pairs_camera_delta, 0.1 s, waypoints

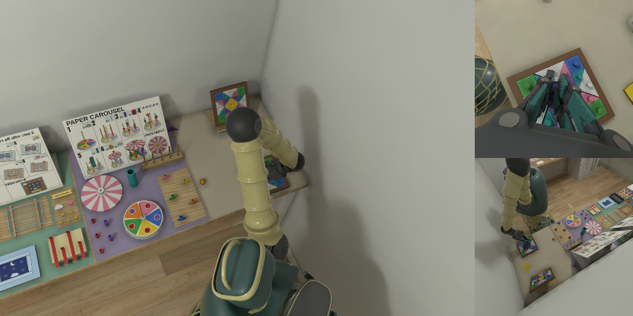R 111 83 1816, -56 30 77, 29 -80 52, 10. Base. Camera 2452, 10 -51 -85

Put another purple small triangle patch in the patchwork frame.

position x=+1 y=+4 z=+4 rotation rx=+0.1 ry=+0.1 rz=-0.5 grip=-10 | base forward=+0 left=+0 turn_left=+0.0
